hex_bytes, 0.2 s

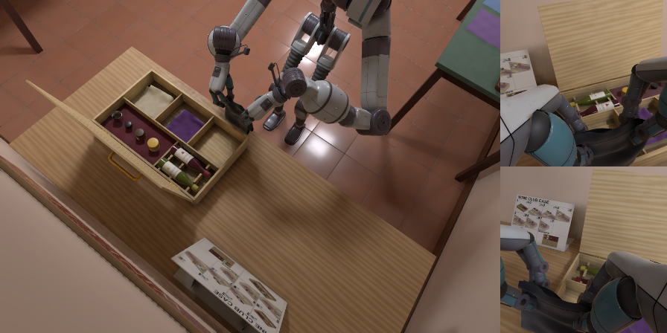R 0 1137 783, 34 91 -24, -58 0 -81, 0, tips 21 45 155, 30 65 156, 5 65 156. L 78 1138 728, -33 91 26, 61 0 79, 0, tips 22 -48 152, 30 -68 153, 6 -69 153. Base. Camera 2197, 7 91 40, 100 -8 0

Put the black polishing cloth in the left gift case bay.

79D8587DF80E7EB7EBFFF8008008008008008008008008008577928288017ED815FFF800800800800800800800800800800800800
